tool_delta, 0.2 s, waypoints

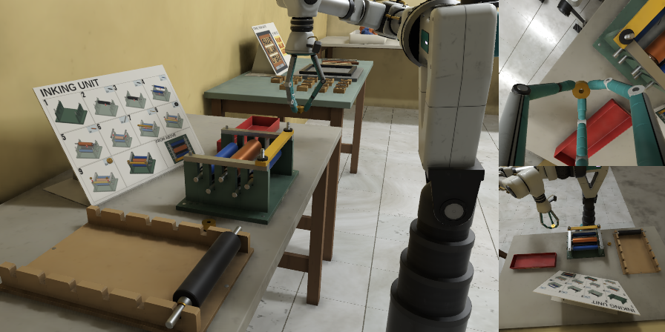R 136 287 1168, 0 100 0, -99 0 14, 22, tips 0 -18 199, 15 9 199, -15 9 199. Camera 457, 0 37 93, 100 0 0

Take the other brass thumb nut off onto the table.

R497498522500499521485t500519494i477485490m523484490
